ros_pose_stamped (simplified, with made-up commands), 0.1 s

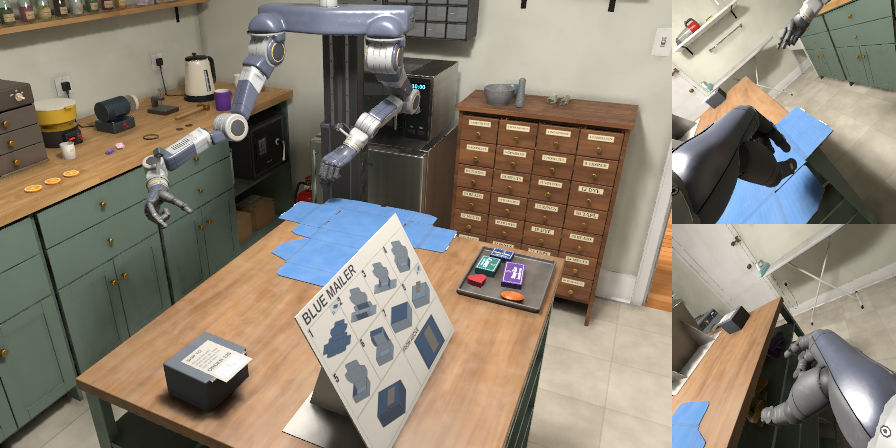R 700 -216 975, 19 91 -37, 97 -23 -7, 52, tips 15 1 125, 15 93 126, 6 43 75, -10 40 66, -21 39 60. L 285 80 949, 20 -19 -96, -88 40 -26, 2, tips 15 -34 124, 16 -59 125, 6 -44 74, -10 -40 66, -22 -39 60. Base. Camera 1923 737 1685, -84 -32 -45, -35 94 -2
right_pose: {position: {x: 0.7003, y: -0.2157, z: 0.9746}, orientation: {x: -0.661, y: -0.498, z: -0.423, w: 0.369}}
right_gripper: {position: 0.0525}
right_thumb: {thumb_x: 0.0151, thumb_y: 0.0009, thumb_z: 0.1247}
right_index: {index_x: 0.0151, index_y: 0.0933, index_z: 0.1255}
right_middle: {middle_x: 0.0062, middle_y: 0.0434, middle_z: 0.0745}
right_ring: {ring_x: -0.0097, ring_y: 0.0401, ring_z: 0.0663}
right_little: {little_x: -0.0209, little_y: 0.0386, little_z: 0.0596}
left_pose: {position: {x: 0.2849, y: 0.0800, z: 0.9489}, orientation: {x: -0.532, y: 0.836, z: -0.133, w: 0.034}}
left_gripper: {position: 0.0024}
left_thumb: {thumb_x: 0.0154, thumb_y: -0.0340, thumb_z: 0.1244}
left_index: {index_x: 0.0160, index_y: -0.0590, index_z: 0.1251}
left_middle: {middle_x: 0.0063, middle_y: -0.0438, middle_z: 0.0741}
left_ring: {ring_x: -0.0100, ring_y: -0.0401, ring_z: 0.0660}
left_little: {little_x: -0.0216, little_y: -0.0390, little_z: 0.0599}
base: {forward: 0.0000, left: 0.0000, turn_left: 0.000}

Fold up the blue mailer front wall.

right_pose: {position: {x: 0.7003, y: -0.2153, z: 0.9744}, orientation: {x: -0.661, y: -0.497, z: -0.423, w: 0.371}}
right_gripper: {position: 0.0526}
right_thumb: {thumb_x: 0.0150, thumb_y: 0.0006, thumb_z: 0.1247}
right_index: {index_x: 0.0151, index_y: 0.0937, index_z: 0.1252}
right_middle: {middle_x: 0.0062, middle_y: 0.0433, middle_z: 0.0750}
right_ring: {ring_x: -0.0098, ring_y: 0.0402, ring_z: 0.0667}
right_little: {little_x: -0.0207, little_y: 0.0386, little_z: 0.0596}
left_pose: {position: {x: 0.2849, y: 0.0801, z: 0.9489}, orientation: {x: -0.532, y: 0.836, z: -0.133, w: 0.034}}
left_gripper: {position: 0.0025}
left_thumb: {thumb_x: 0.0155, thumb_y: -0.0338, thumb_z: 0.1244}
left_index: {index_x: 0.0159, index_y: -0.0595, index_z: 0.1252}
left_middle: {middle_x: 0.0063, middle_y: -0.0438, middle_z: 0.0736}
left_ring: {ring_x: -0.0100, ring_y: -0.0401, ring_z: 0.0653}
left_little: {little_x: -0.0213, little_y: -0.0390, little_z: 0.0600}
base: {forward: 0.0008, left: 0.0215, turn_left: -0.066}
